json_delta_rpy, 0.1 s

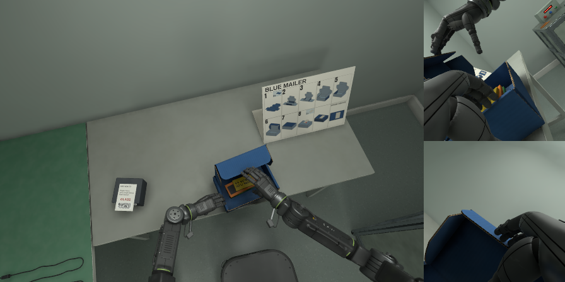R 489 31 993, 56 42 -72, 66 31 69, 81, tips 12 -10 103, 18 89 104, 4 87 106, -10 88 103, -24 88 86. L 445 168 873, 11 -47 -87, -19 85 -49, 59, tips 12 -2 104, 18 -75 105, 3 -73 106, -11 -77 102, -23 -76 91. Base. Camera 274 190 1947, 40 -5 -92, -20 -98 -3

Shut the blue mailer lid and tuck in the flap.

{"right": {"position": {"x": 0.1, "y": 0.4, "z": -0.1}}, "left": {"position": {"x": 4.0, "y": 4.3, "z": 7.8}, "rotation": {"roll": -3.1, "pitch": 4.0, "yaw": 5.4}, "grip": 0.66}}
